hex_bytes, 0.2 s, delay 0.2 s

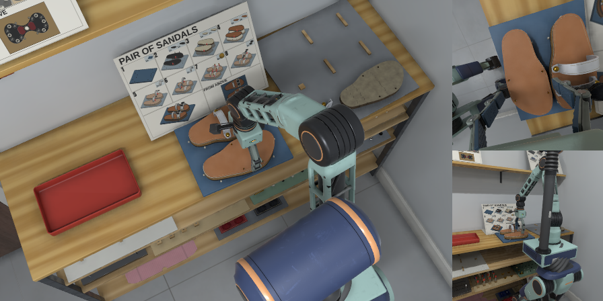R -9 1351 585, 0 100 0, -41 0 91, 116. Base. Camera 1428, -5 92 40, 100 5 0

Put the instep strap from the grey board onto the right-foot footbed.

6B27F97B17FD77B800659800800800
